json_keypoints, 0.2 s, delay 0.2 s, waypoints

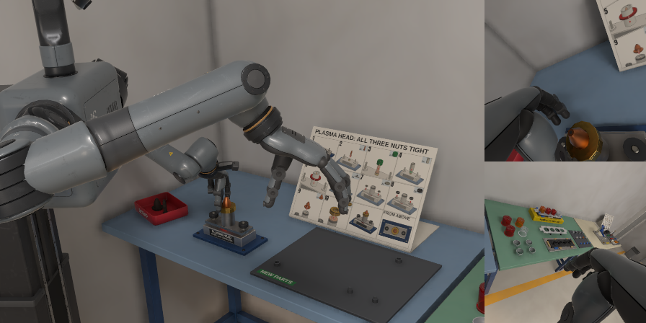R 540 -271 441, 0 0 -100, 100 0 0, 96, tips 17 -13 122, 29 106 123, 6 107 125, -18 107 121. L 285 445 111, 1 0 -100, -5 -100 0, 63, tips 15 -7 123, 27 -86 125, 6 -86 125, -13 -40 66. Camera 548 -1168 853, -11 93 -35, 99 9 -7
{"right": {"points": [539.7, -270.6, 560.7, 481.9, -270.6, 440.6, 597.9, -270.6, 440.8], "thumb": [16.8, -12.7, 121.9], "index": [29.1, 106.0, 123.5], "middle": [5.6, 107.0, 124.6], "ring": [-18.0, 106.8, 121.1]}, "left": {"points": [283.2, 445.2, 230.5, 282.5, 403.5, 110.6, 287.0, 486.5, 110.5], "thumb": [14.8, -6.6, 123.4], "index": [27.1, -86.0, 124.8], "middle": [5.6, -86.3, 124.8], "ring": [-13.1, -40.3, 66.3]}}

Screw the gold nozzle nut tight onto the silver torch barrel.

{"right": {"points": [542.2, -270.0, 559.7, 484.2, -270.2, 439.7, 600.2, -269.7, 439.7]}, "left": {"points": [301.3, 428.9, 226.5, 302.2, 387.5, 106.6, 302.6, 469.5, 106.4], "thumb": [16.4, -7.6, 123.6], "index": [26.8, -86.0, 124.8], "middle": [5.6, -86.5, 124.8], "ring": [-13.3, -39.9, 66.0]}}
